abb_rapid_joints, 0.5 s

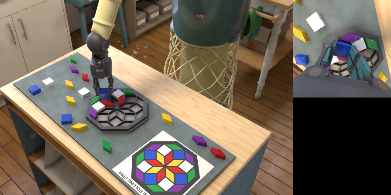R joints 140 -2 -10 112 17 -30 -39, 688 -293 86, -1 0 -100, -31 95 0, 40. Torso joints 655. Base. Camera 1649 229 987, -71 -25 -66, -32 95 -1
MoveAbsJ [139.7,-2.5,-10.1,111.5,16.6,-30.4,-38.9], vmax, fine, tool0;
g_MoveTo 40.2;
Set_torso [655.4];
Set_base [0.0,0.0,0.0];

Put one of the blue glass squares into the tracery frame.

MoveAbsJ [138.8,-1.7,-9.8,111.2,16.5,-29.6,-39.2], vmax, fine, tool0;
g_MoveTo 34.3;
Set_base [0.3,0.0,0.0];
